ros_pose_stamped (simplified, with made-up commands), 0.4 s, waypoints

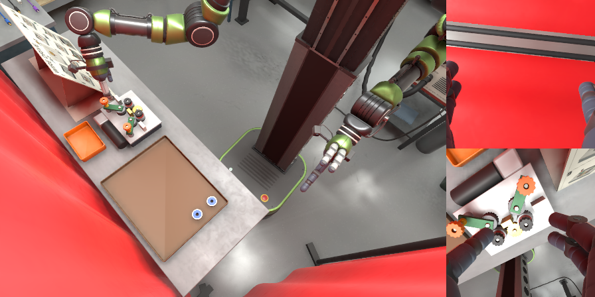R 496 -501 1044, -1 -3 -100, -51 -86 3, 59, tips 0 -38 145, 12 38 147, -12 38 146. L 360 214 1215, 100 0 7, 7 0 -100, 126, tips 0 75 145, 12 -74 147, -12 -74 147. Base. Camera 720 166 1857, -36 -24 -90, -66 74 7
right_pose: {position: {x: 0.4959, y: -0.5006, z: 1.0438}, orientation: {x: 0.965, y: -0.262, z: -0.001, w: 0.014}}
right_gripper: {position: 0.0593}
right_thumb: {thumb_x: 0.0000, thumb_y: -0.0383, thumb_z: 0.1451}
right_index: {index_x: 0.0115, index_y: 0.0385, index_z: 0.1468}
right_middle: {middle_x: -0.0115, middle_y: 0.0377, middle_z: 0.1463}
left_pose: {position: {x: 0.3599, y: 0.2144, z: 1.2154}, orientation: {x: -0.482, y: 0.481, z: -0.517, w: 0.518}}
left_gripper: {position: 0.1261}
left_thumb: {thumb_x: 0.0000, thumb_y: 0.0752, thumb_z: 0.1454}
left_index: {index_x: 0.0115, index_y: -0.0740, index_z: 0.1466}
left_middle: {middle_x: -0.0115, middle_y: -0.0740, middle_z: 0.1466}
base: {forward: 0.0000, left: 0.0000, turn_left: 0.000}

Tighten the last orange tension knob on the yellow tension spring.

right_pose: {position: {x: 0.4754, y: -0.4805, z: 1.0686}, orientation: {x: 0.944, y: -0.331, z: -0.002, w: 0.000}}
right_gripper: {position: 0.0596}
right_thumb: {thumb_x: 0.0000, thumb_y: -0.0385, thumb_z: 0.1451}
right_index: {index_x: 0.0115, index_y: 0.0379, index_z: 0.1467}
right_middle: {middle_x: -0.0115, middle_y: 0.0378, middle_z: 0.1462}
left_pose: {position: {x: 0.3593, y: 0.2147, z: 1.2155}, orientation: {x: -0.482, y: 0.481, z: -0.518, w: 0.518}}
left_index: {index_x: 0.0115, index_y: -0.0741, index_z: 0.1465}
left_middle: {middle_x: -0.0115, middle_y: -0.0741, middle_z: 0.1465}
base: {forward: -0.0001, left: 0.0000, turn_left: 0.000}
